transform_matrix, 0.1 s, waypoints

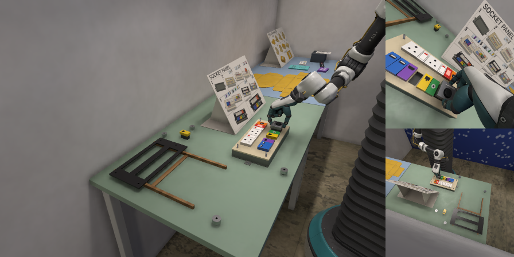R 291 -432 73, 2 0 -100, 28 -96 0, 24, tips 13 20 124, 14 73 125, 7 45 63, -10 43 56, -22 41 51. Base. Camera 1183 75 599, -55 -68 -48, -76 65 -4
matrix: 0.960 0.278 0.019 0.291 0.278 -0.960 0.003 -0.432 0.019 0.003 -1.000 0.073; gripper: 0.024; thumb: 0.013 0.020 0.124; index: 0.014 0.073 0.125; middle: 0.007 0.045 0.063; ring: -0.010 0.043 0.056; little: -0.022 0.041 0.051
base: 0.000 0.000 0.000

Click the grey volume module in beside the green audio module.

matrix: 0.961 0.275 0.020 0.291 0.275 -0.961 0.000 -0.432 0.019 0.006 -1.000 0.066; gripper: 0.009; thumb: 0.016 0.049 0.116; index: 0.019 0.043 0.116; little: -0.021 0.041 0.052
